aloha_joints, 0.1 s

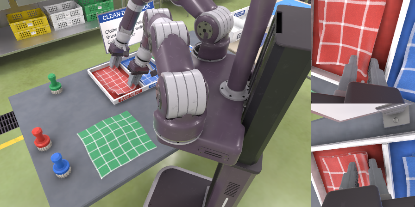R joints 21 57 32 61 48 23 -30, 561 -314 31, 32 18 -93, -51 -79 -34, 22. L joints -59 70 17 52 -33 44 49, 400 -209 33, 33 18 -93, -52 -79 -33, 22. Torso joints 780. Base. Camera -25 577 758, 26 -67 -70, -93 -36 1
[-1.024, 1.229, 0.304, 0.913, -0.572, 0.759, 0.847, 0.24, 0.367, 0.995, 0.559, 1.065, 0.842, 0.396, -0.529, 0.23, 0.780, 0.000, 0.000, 0.000]

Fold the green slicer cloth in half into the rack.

[-1.020, 1.190, 0.312, 0.943, -0.542, 0.736, 0.826, 0.24, 0.361, 0.975, 0.526, 1.114, 0.764, 0.382, -0.456, 0.23, 0.780, 0.000, 0.000, 0.000]
